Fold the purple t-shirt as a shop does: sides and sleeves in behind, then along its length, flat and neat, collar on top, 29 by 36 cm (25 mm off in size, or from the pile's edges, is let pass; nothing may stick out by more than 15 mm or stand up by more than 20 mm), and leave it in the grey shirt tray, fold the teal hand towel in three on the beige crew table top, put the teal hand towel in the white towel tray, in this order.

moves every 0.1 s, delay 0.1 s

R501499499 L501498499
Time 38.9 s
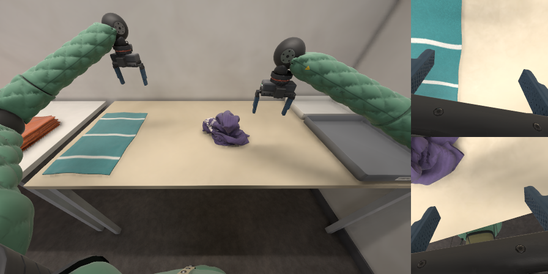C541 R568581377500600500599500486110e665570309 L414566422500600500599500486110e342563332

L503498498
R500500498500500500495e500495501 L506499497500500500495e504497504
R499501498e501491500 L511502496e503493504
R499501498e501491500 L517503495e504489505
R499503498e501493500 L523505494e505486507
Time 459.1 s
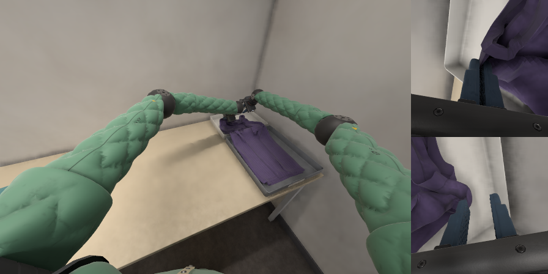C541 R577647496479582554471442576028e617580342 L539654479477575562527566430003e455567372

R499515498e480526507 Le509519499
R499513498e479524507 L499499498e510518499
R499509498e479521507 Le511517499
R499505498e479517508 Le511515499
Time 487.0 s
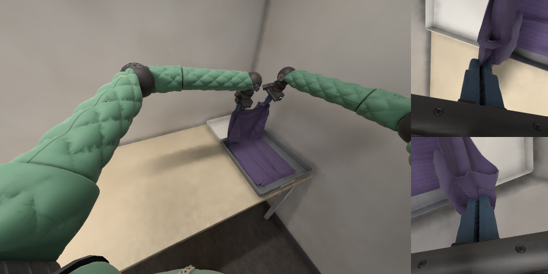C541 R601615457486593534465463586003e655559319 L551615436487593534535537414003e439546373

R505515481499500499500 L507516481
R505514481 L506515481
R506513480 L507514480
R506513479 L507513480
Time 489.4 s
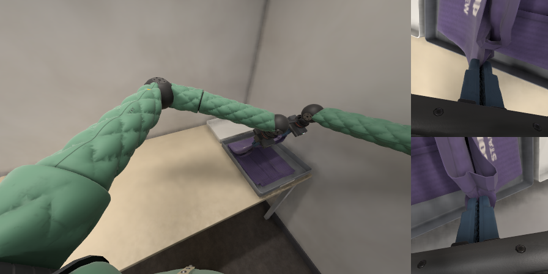C541 R620641410485591538465459584003e683567277 L570641389485591538534541415003e456558373

R507513481502500500500 L506514480502500501500
R507514481e504504489 L506515480
R506515481502500501500e503504491 L506514481502500500500
R505513484 L504513484
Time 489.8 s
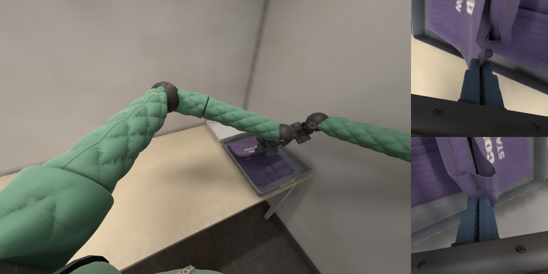C541 R624647403484590540465457583003e686569269 L573647381484590540534543416003e461561373

R504509488 L503510488501500500500
R501505492501500500500 L502506492
R500502496 L500502496
hold
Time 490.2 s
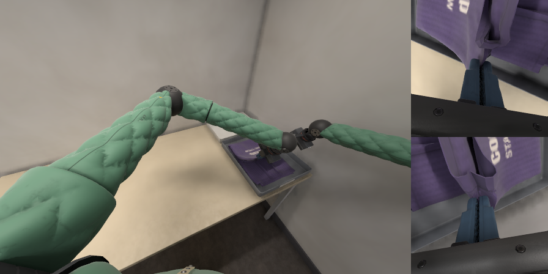C541 R625652398483590541465456583003e687569265 L575652376484590541534544417003e464564372

hold
hold
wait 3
R500500497 L500500496
R501502494 L501502494501500500500
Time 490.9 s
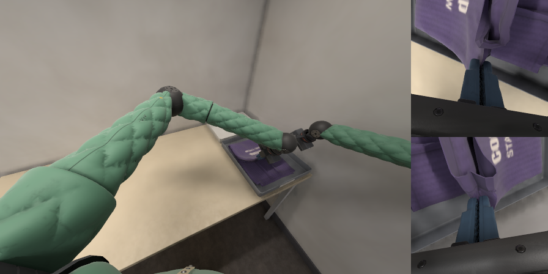C541 R626652398483589541466455583003e688570264 L575652376484590541534544417003e464565372

R502505490 L502506491
R503508488501500500500 L503508488501500501500e513506497
R504511486 L505511485
R505512484501500501500 L506512484501500500500
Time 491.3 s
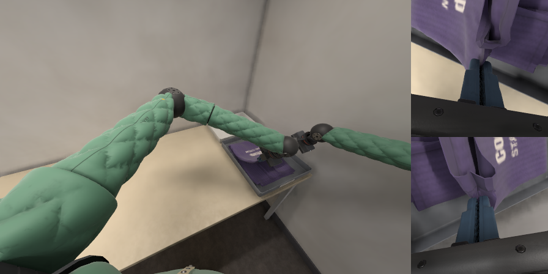C541 R627655395483589542466455582003e689570261 L576655373483589542534545417003e467566372

R505512484 L504514485501500500500
R505513485501500500500 L504514485
R504513487 L504514486
R504514488 L504515488
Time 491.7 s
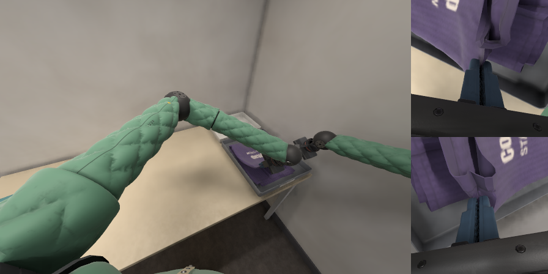C541 R629661389482589543466454582003e690571256 L578661367483589543533546418003e471570371

R503516488 L503516488
R503517488 L503516488
R503516489 L503517489e512512495
R502516491 L503516491
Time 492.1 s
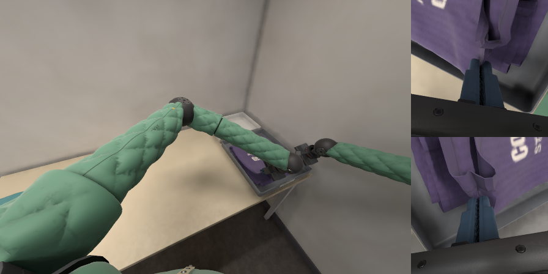C541 R631668385483589543466454582003e690573253 L580668363483589543533546418003e475575369

R502516493 L502516492
R501517493499500500500 L500517493499500500500
R501517494498500499500e497505510 L500517494499500499500
R500515495e497504510 L501515495498500499500
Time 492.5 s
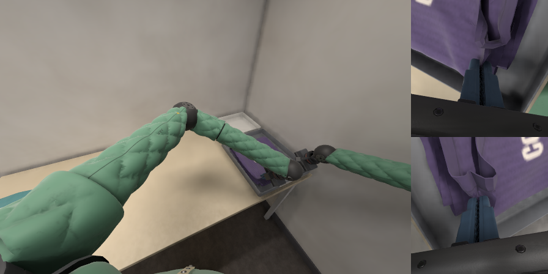C541 R632675382482589542466454582003e690575253 L581676360483589543533546418003e477579368

R500511496499500499500 L501512496
R500508496 L500507497499500499500
L499503497
hold
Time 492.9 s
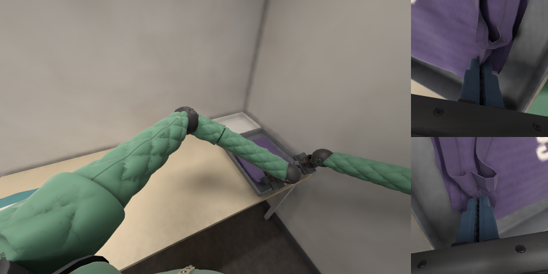C541 R633681380483590541465456583003e690576254 L582681358484590541534544417003e478583367

L499498499
R499498499
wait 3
R499499499
hold
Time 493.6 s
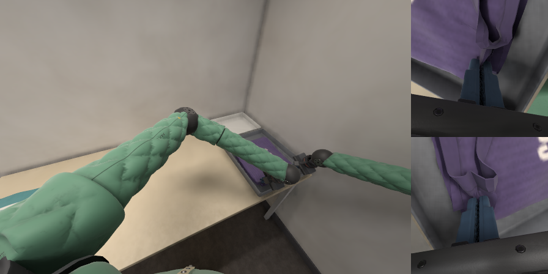C541 R633682380483590541465456583003e690576254 L582682358484590541534544417003e478584367

hold
hold
R499498499498500499505 L499499499498500499514
R500499498495500498509 L500500498496500498508
R500499497494500497500 L500501497494500498500
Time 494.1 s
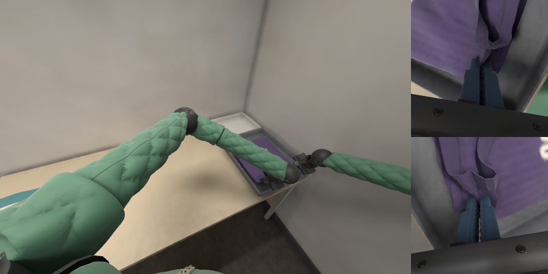C541 R633682380484591539465458584011e690576254 L582682358485591539534542416003e477584367

R500499496493500497500 L500501496492500497500
R500499495492500497500 L500502494490500496500
R500497494492500497500 L501502492489500495497
R500495494493500497500 L503501490488500494500
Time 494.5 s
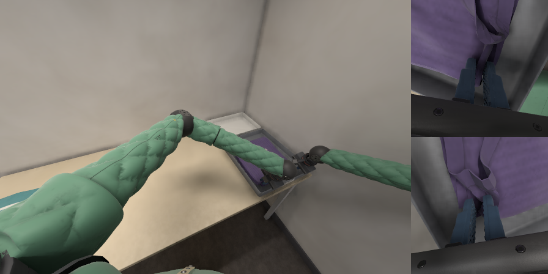C541 R634682379488595529464468588012e689576258 L583683356489595528536530412007e473587367

R501494494494500496500 L503500489487500494503
R501493494494500497500 L503500490489500495500e494513498
R501492495494500497500 L503498492492500497500
R501489496495500498500 L501492494
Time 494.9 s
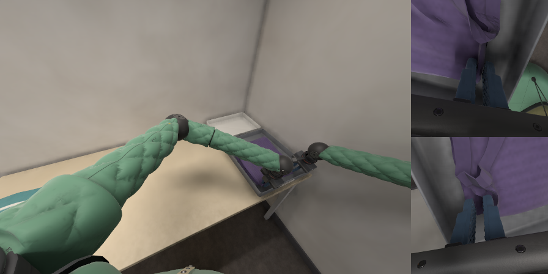C541 R635680376492597521462477590012e689575260 L585684353496599512537513408010e468592367

R500486497496500498500 L500485496498500499500
R499482498496500498500 L499476498
R498479499497500499507 L499472499500500500508
R497477501500500500500 L498470502501500501500
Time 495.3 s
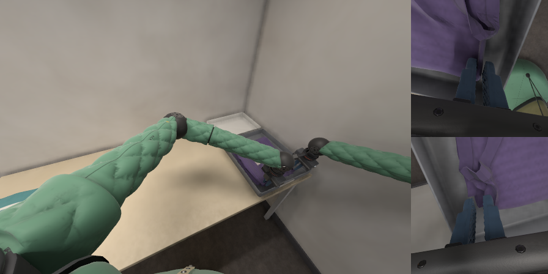C541 R635675376494599515462484591012e688573261 L585677352497599509537510408010e466591368

R497475503502500501511 L498471505503500501510e505483503
R496474505504500501500e500494502 L498471509504500502500e506480503
R494473507504500502508e500493503 L498470513506500502507e507477503
R492474508504500502500 L497472515507500503500e507479502
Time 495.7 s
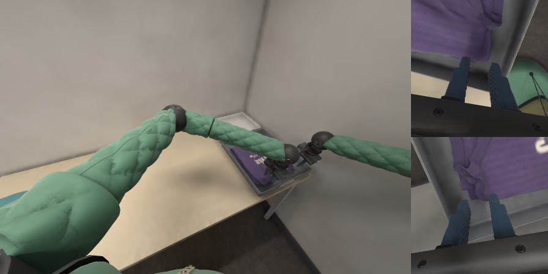C541 R634665378493598519462480590033e689570259 L584666355495599514537515408032e466583370

R492476508503500501507 L497474515507500503508
R494481507503500501500 L497481511505500502500
R495486505 L498487508503500501500
L498493504502500501500
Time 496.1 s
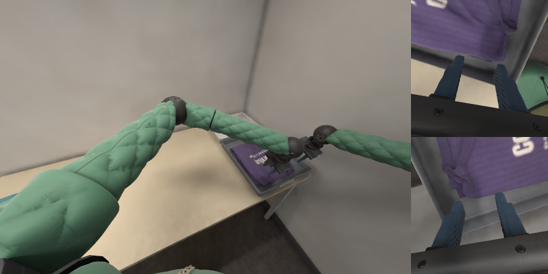C541 R632657381491597523463475589041e690568259 L584657360492597522536523410040e467574371

hold
hold
hold
R497498503500500499503 L497498503500500500503
R496498508500500499495 L495499508499500499496
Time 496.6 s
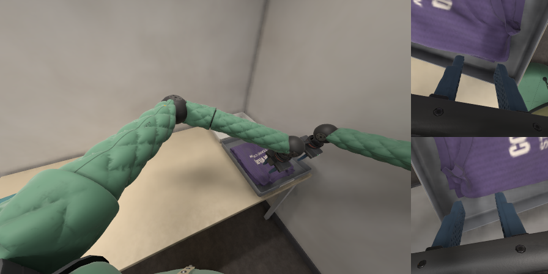C541 R631656381491597523463475589041e689568259 L584656361491597523536525410040e467573371

R493500517499500498500 L491500516
R492501524498501498493 L488502523498500499494
R489502532498500497500 L485502530497500499500
R488503537498500496500 L482503535497500499500e484505502
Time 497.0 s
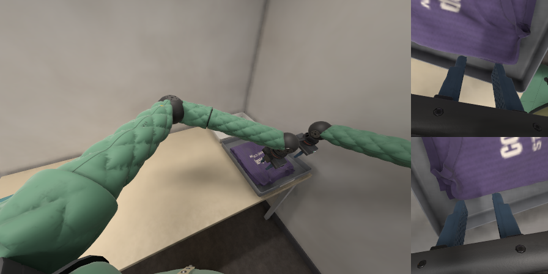C541 R629657388493597521462477590034e687569267 L581657367492597521536523410034e463574372

R486504541498500496500 L481504539497500498500e483504502
R486503544497501496496e473505554 L480504542496500498496e483506501
R484504548497501496500e468506558 L478505546496500498500e483510500
R484504548497500495500e464507558 L478505546496500498500e486510500
